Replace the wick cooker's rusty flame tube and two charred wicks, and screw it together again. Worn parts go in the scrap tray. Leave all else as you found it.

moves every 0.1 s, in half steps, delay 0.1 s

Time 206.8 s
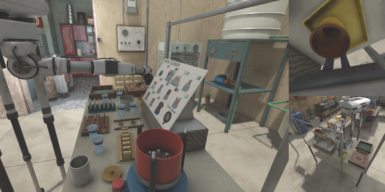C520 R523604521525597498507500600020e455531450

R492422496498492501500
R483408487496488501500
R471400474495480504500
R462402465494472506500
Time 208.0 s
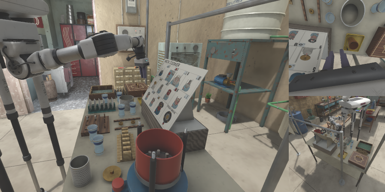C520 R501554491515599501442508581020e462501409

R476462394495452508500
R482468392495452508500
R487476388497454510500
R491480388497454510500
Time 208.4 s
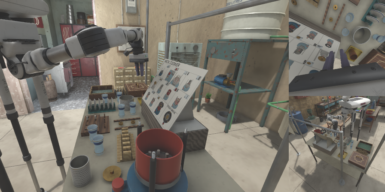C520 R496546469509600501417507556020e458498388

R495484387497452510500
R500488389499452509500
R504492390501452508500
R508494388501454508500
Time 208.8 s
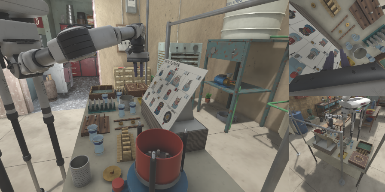C520 R495543446502600503403502524020e450500369

R510496388501454508500e458500437
R510498388501454508500e459496445
R512498387503452508500e456492448
R513500384503452508500e455492453
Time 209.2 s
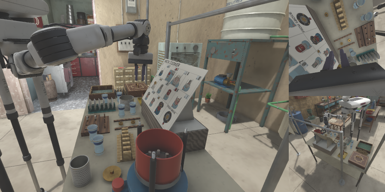C520 R497542419495600504401496486020e439502352

R513498384503452508500e457494458
R515496388504454505500e460486468
R515496390506454504500e466492472
R515494390506454506500e473488480
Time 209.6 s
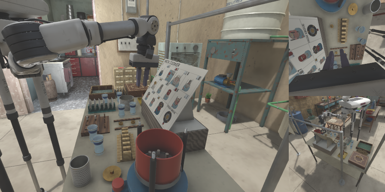C520 R499541398490599505410493457020e432500346

R515496390506452506500e478486487
R515498390506452506500e486490492
R513500389506454506500e490490495
R513504389508454505500e495494498
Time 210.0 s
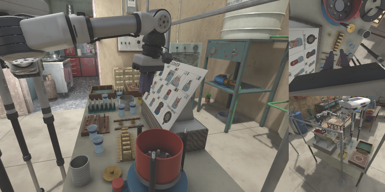C520 R502541374483598506430493429020e427498343

R510512392508454505500
R507524397510456505500e504512499
R502546412508462504500e501512496
R498566430505468502500e501524491
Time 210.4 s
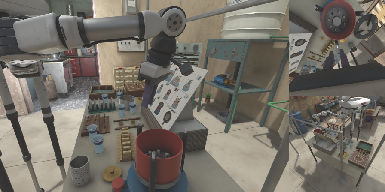C520 R503544351478597507457497410020e427499342

R496590455505476502500e497542486
R497604474505482502500
R497610486503488501500
R499604496
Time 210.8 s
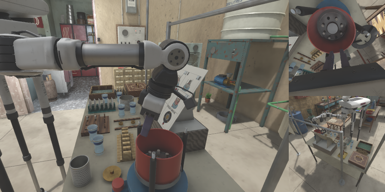C520 R502567342475596507473500404020e427510339

R500584500
R501558502
R501530502
R501510502
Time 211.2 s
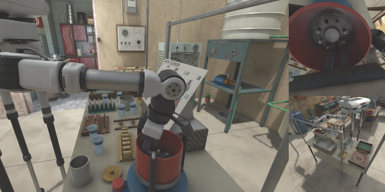C520 R502580342475596507474500404020e427516338

hold
R500500500500498500500
hold
R500500500500500500500
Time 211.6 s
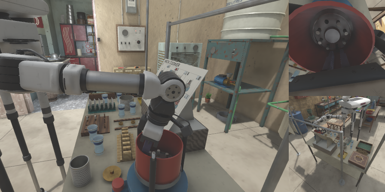C520 R502580343475597507474500403020e427516338

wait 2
R501508497
R502518495
R503532497
R502538499
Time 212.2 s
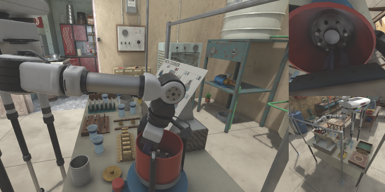C520 R503582342475597507474500403020e427517339

R500526500
R498510501
hold
R500500500500500500480
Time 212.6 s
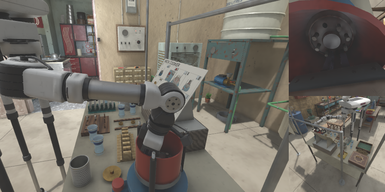C520 R503587342475597507474500403020e428520339

hold
hold
hold
hold
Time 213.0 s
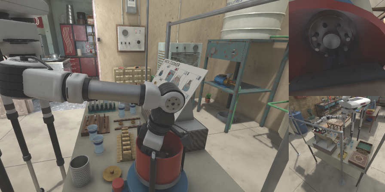C520 R503587342475597507474500403010e428520339

hold
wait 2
R499482498
R499464498
R500450500
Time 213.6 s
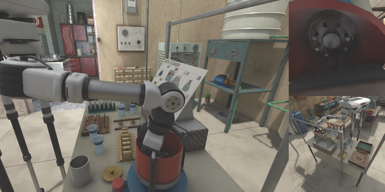C520 R503585342475597507474500403009e427518339

R500446500
R499448498
R501458497
R502476499
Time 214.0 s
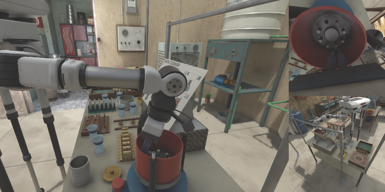C520 R503575342475597507474500403009e427514339

hold
R500500500
hold
hold
hold
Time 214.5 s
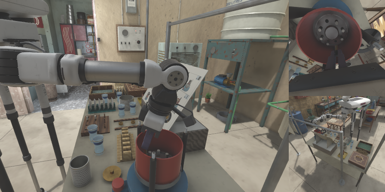C520 R503572341475597507474500403009e427513339

R500478500
R501452502
R500436500
R498432501
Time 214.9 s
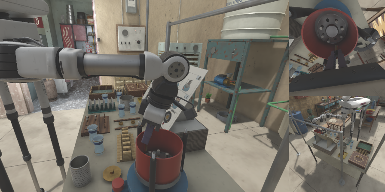C520 R503564342475597507474500403009e427509340

R501424504500502500500
R505418513
R507416530500504500500
R508418550500506500500
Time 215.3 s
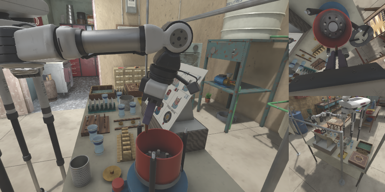C520 R503549343475597507473500404009e428503342

R510430573500508500500
R510444592500510500500
R506460604500510500500
R501472608500512500500e510476522
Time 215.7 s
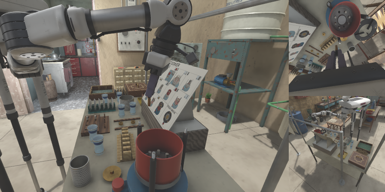C520 R506535360476597508467500406009e431496347

R500480611500514500500
R500486611500514500500
R498492611499512498500
R494496613501512497500
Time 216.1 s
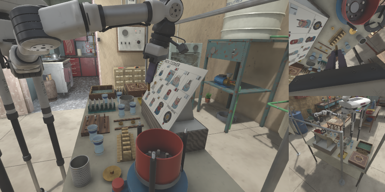C520 R506531386478597509457499410009e435491353

R491500616502512499500
R491504614502514499500e522490530
R489506610500514500500e520488531
R486508607500514500500e521490533
